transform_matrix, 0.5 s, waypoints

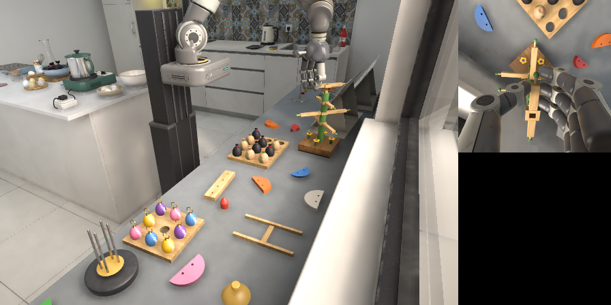R 546 173 1112, 1 6 -100, -67 75 4, 11, tips 0 -17 176, 30 14 178, 0 17 178, -30 17 177. Base. Camera 840 -1044 1451, -45 76 -48, 87 49 -3
matrix: -0.747 -0.665 0.005 0.546 -0.664 0.746 0.056 0.173 -0.041 0.038 -0.998 1.112; gripper: 0.011; thumb: 0.000 -0.017 0.176; index: 0.030 0.014 0.178; middle: 0.000 0.017 0.178; ring: -0.030 0.017 0.177
base: 0.000 0.000 0.000

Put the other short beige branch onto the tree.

matrix: -0.747 -0.665 0.008 0.545 -0.663 0.746 0.056 0.173 -0.043 0.036 -0.998 1.099; gripper: 0.000; thumb: 0.000 -0.008 0.173; index: 0.030 0.012 0.176; middle: 0.000 0.011 0.177; ring: -0.030 0.013 0.176
